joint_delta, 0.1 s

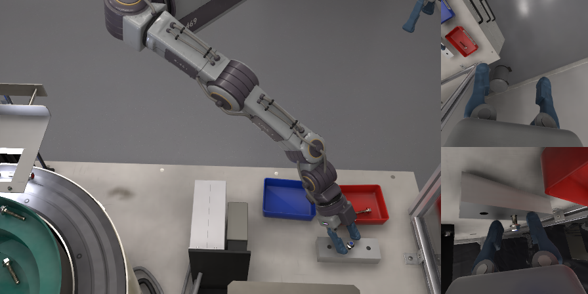R joints 76 -12 12 28 20 -3 -6, 611 -127 50, 67 -7 -74, 4 100 -6, 36. L joints 149 1 -3 82 -1 -67 -2, 459 242 385, 0 0 -100, 0 100 0, 72. Torso joints 440. Base. Camera 698 -642 975, -42 44 -80, 72 69 0

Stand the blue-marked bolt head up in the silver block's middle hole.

R578515522623507544512500 L500500500499500500500500 B500500500
